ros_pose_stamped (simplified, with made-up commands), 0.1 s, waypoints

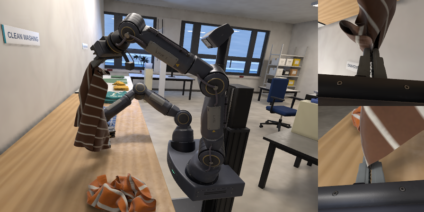R 520 12 866, -27 92 -27, 96 28 0, 2. L 553 113 1270, 57 -62 -53, 70 71 -8, 3. Base. Camera 455 839 1318, -21 -94 -28, -98 19 7
right_pose: {position: {x: 0.5197, y: 0.0118, z: 0.8658}, orientation: {x: -0.481, y: -0.637, z: -0.361, w: 0.482}}
right_gripper: {position: 0.0020}
left_pose: {position: {x: 0.5529, y: 0.1131, z: 1.2702}, orientation: {x: 0.313, y: 0.818, z: -0.216, w: 0.431}}
left_gripper: {position: 0.0029}
base: {forward: 0.0000, left: 0.0000, turn_left: 0.000}

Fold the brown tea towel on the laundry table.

right_pose: {position: {x: 0.5047, y: -0.0274, z: 0.8784}, orientation: {x: -0.500, y: -0.637, z: -0.360, w: 0.462}}
right_gripper: {position: 0.0000}
left_pose: {position: {x: 0.5313, y: 0.1260, z: 1.2623}, orientation: {x: 0.319, y: 0.820, z: -0.216, w: 0.424}}
left_gripper: {position: 0.0000}
base: {forward: -0.0001, left: 0.0006, turn_left: 0.000}
